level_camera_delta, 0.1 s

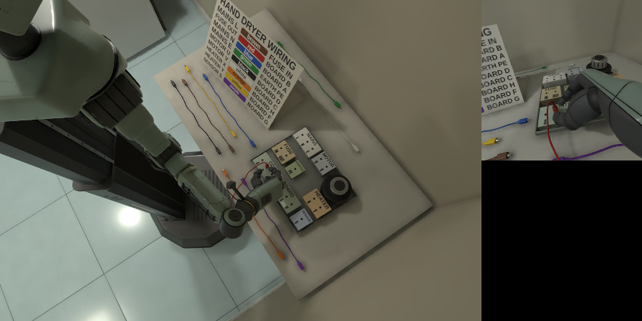R 1 1098 275, -9 71 70, 99 -1 14, 9, tips 20 36 148, 21 77 150, 8 52 88, -14 49 79. Base. Camera 2045, -8 96 28, 100 8 0

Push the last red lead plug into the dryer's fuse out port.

R469501480496507503501t500500500i500500500m500500501r500500500 B500500500
